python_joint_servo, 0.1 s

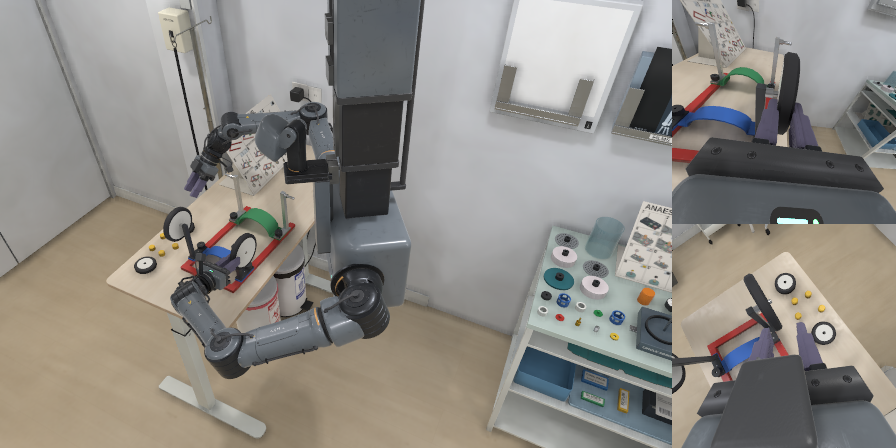R joints 4 97 -6 95 -47 22 73, 526 -527 1137, 58 33 -74, 51 -86 2, 36. L joints 71 4 -94 70 -29 52 -132, 383 -226 1061, -59 -79 -17, -80 60 0, 20. Torso joints 480. Base. Camera 198 965 2228, -10 -75 -66, -99 14 -1
right.servo_j([0.066, 1.685, -0.101, 1.656, -0.815, 0.376, 1.282])
right.gripper.move(0.036)
left.servo_j([1.245, 0.078, -1.648, 1.225, -0.499, 0.914, -2.308])
left.gripper.move(0.020)
torso.move(0.480)
base.move(0.000, 0.000, 0.000)

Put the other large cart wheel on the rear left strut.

right.servo_j([0.061, 1.685, -0.097, 1.655, -0.815, 0.377, 1.282])
left.servo_j([1.252, 0.055, -1.654, 1.184, -0.497, 0.936, -2.308])
left.gripper.move(0.036)
